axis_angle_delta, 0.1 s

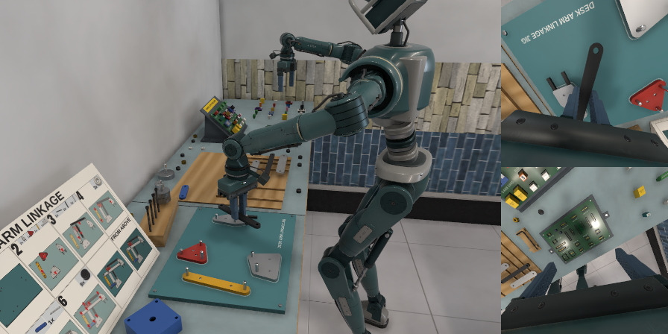R 537 -265 241, 0 0 -100, 0 -100 0, 110. L 300 571 69, 0 0 -100, 27 96 0, 19. Base. Camera -199 1373 652, 45 -79 -42, -87 -49 -1

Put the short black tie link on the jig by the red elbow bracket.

right position: 0.0 0.0 0.0
left position: -1.0 4.0 0.0; rotation: 0.02 -0.01 1.00 9.5; gripper: 1.2
base: 0.0 0.0 0.0
